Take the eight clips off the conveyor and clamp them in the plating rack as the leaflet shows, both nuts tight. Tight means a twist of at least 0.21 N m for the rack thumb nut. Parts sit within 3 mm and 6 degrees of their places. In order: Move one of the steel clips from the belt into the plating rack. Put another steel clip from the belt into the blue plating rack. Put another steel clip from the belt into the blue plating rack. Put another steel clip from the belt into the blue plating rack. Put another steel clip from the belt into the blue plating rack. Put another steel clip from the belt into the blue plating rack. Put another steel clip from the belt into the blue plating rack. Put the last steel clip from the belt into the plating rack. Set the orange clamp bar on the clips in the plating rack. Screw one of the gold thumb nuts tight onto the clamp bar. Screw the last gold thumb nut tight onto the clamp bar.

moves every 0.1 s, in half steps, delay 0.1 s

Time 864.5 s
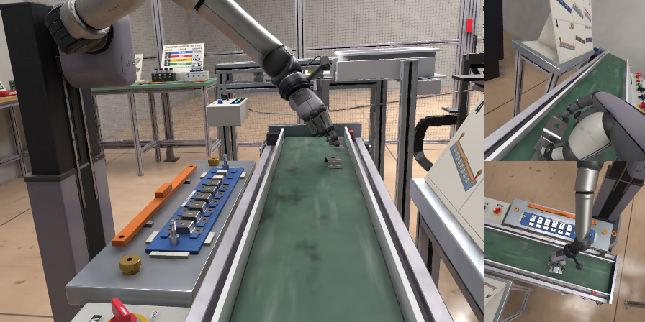C515 R542544453548588500499500400031t513510605i512570605m505538553r491536547e461461473

R501498502500502500500
hold
hold
R499498502499502498500
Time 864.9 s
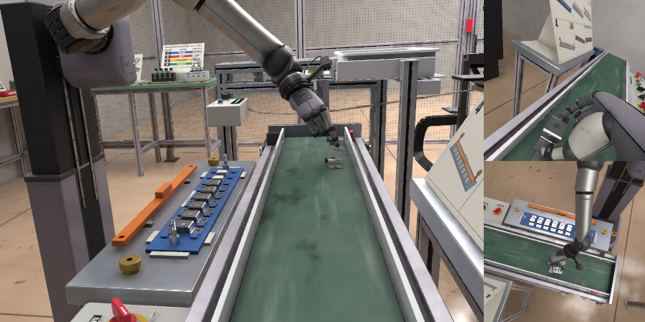C515 R542544453548588499498500400031t513510605i512570605m505538553r491536547e461461473

hold
hold
hold
R498496501498496501500
R498496501498494501500
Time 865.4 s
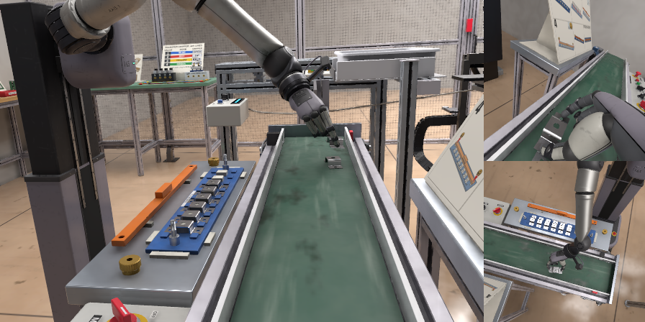C515 R542544452548588499497500400031t513510605i512570605m505538553r491536547e461462473

hold
R497498503
hold
hold
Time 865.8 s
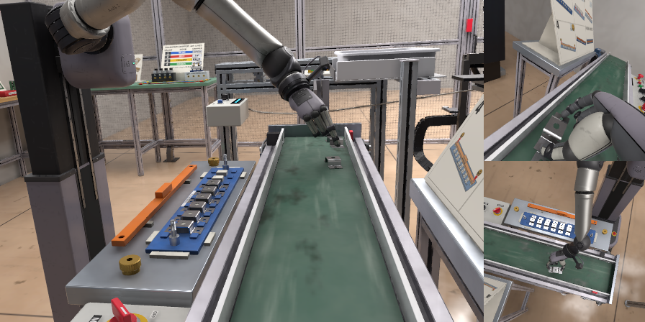C515 R542544452548588500500499400031t513510605i512570605m505538553r491536547e461461473

hold
hold
R499496502501502502500
hold
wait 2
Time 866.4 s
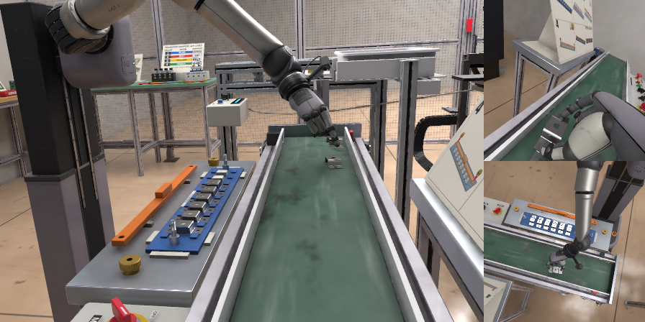C515 R542544452547588499499500400031t513510605i512570605m505538553r491536547e461461473

R499498502499500498500
hold
hold
hold
hold
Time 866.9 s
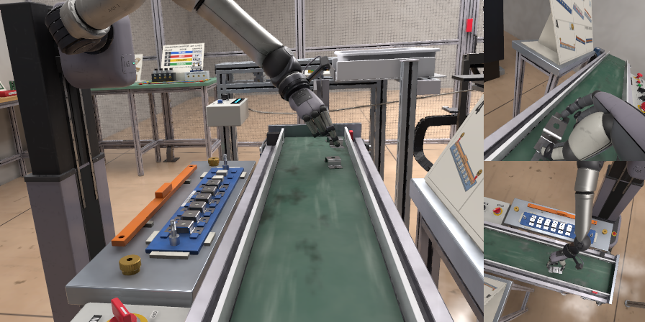C515 R542544452548588499499500400031t513510605i512570605m505538553r491536547e461461473

hold
hold
hold
R499496502502502499500
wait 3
R499494502498496501500
R497494503498494501500
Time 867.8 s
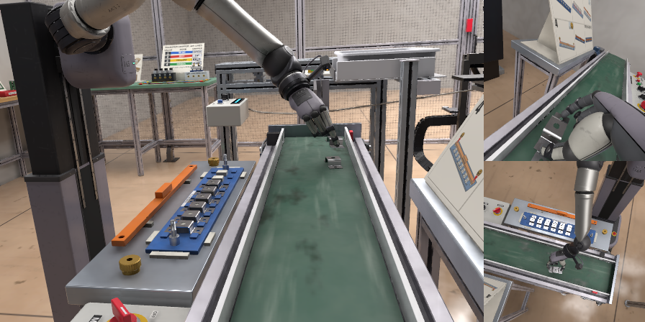C515 R542544452548588500498501400031t513510605i512570605m505538553r491536547e461461473

R497496503500494500500
R497500503499496498500
hold
R499500502500498500500
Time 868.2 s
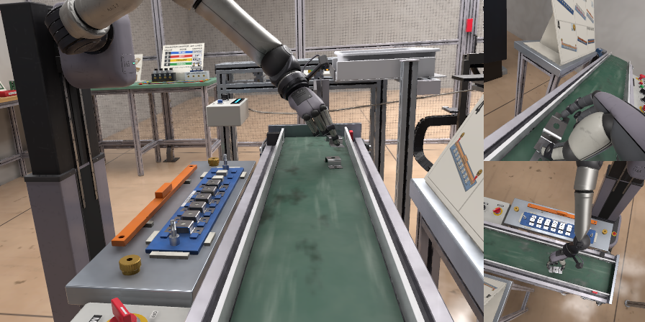C515 R542544452548588501502500400031t513510605i512570605m505538553r491536547e461461473

hold
hold
hold
R499496502500502500500
R499494502498504501500
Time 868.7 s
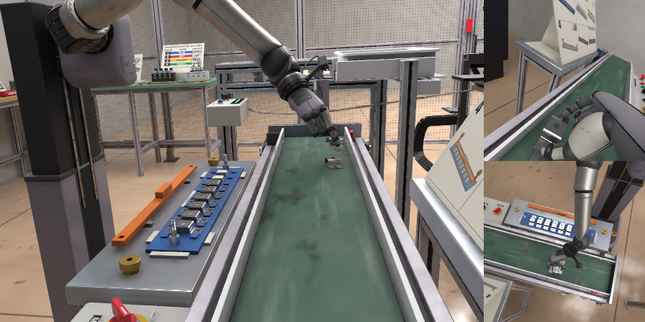C515 R542544452548588501502500400031t513510605i512570605m505538553r491536547e460461472

R499496504498506501500
R499500504500506500500
hold
hold
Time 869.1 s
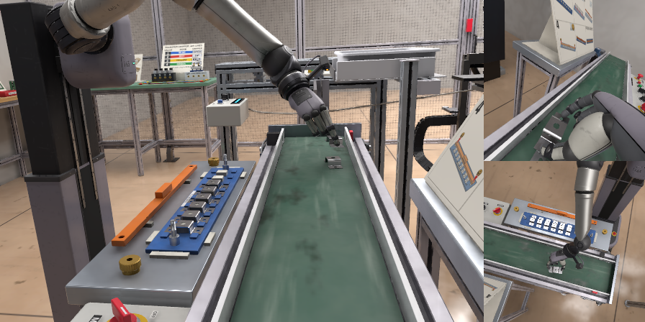C515 R542544453548588500499500400031t513510605i512570605m505538553r491536547e461461473

hold
R498498501
R498498501498502499500
hold
hold
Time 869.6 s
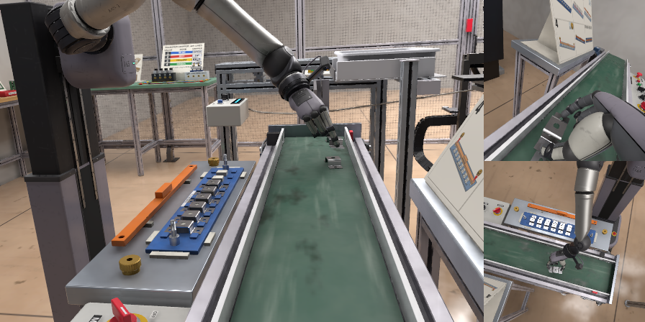C515 R542544452548588499498500400031t513510605i512570605m505538553r491536547e461461473

R499496502500500500500
hold
hold
R499498502500496500500
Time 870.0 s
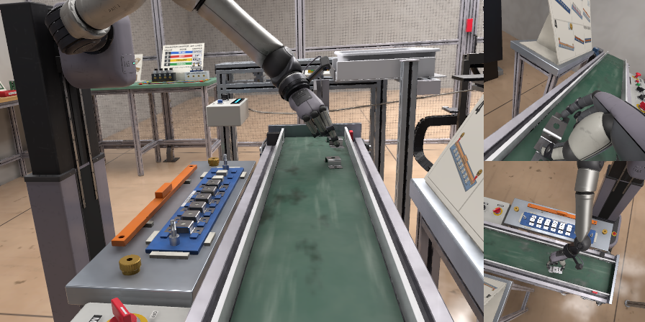C515 R542544452548588499498500400031t513510605i512570605m505538553r491536547e461461473

R499498502500494500500
hold
hold
hold
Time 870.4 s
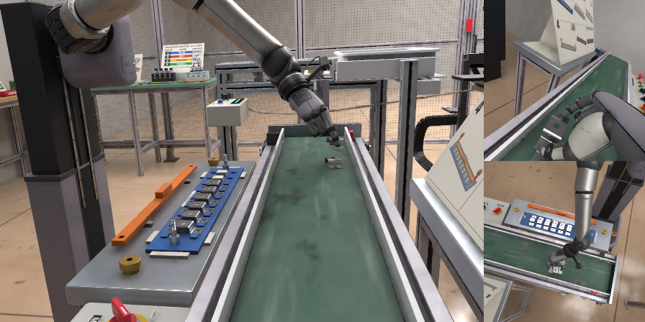C515 R542544452548588500501500400031t513510605i512570605m505538553r491536547e461461473

hold
R497498505500502500500
hold
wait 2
R499496502
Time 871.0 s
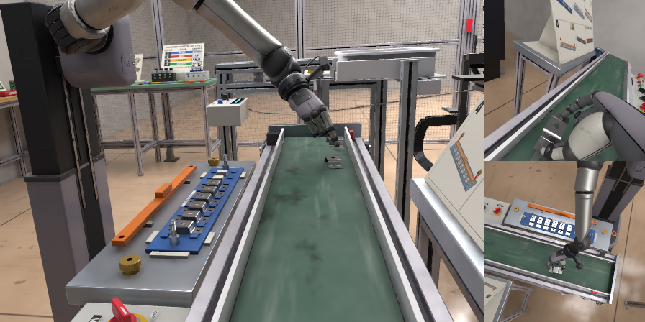C515 R542544453548588500500500400031t513510605i512570605m505538553r491536547e461461473

R500496500500502500500
hold
R499498502
hold
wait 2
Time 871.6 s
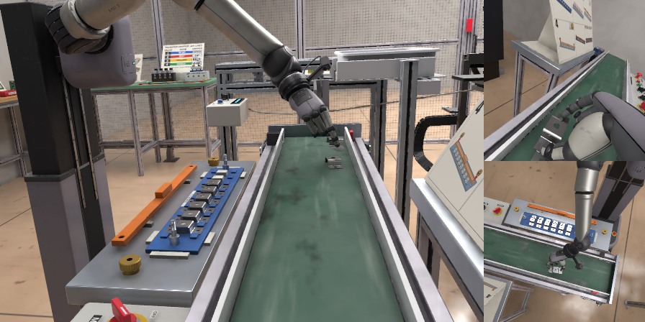C515 R542544452548588499499500400031t513510605i512570605m505538553r491536547e461461473

hold
hold
hold
hold
hold
hold
R499496502
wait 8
R497498503499498498500
hold
hold
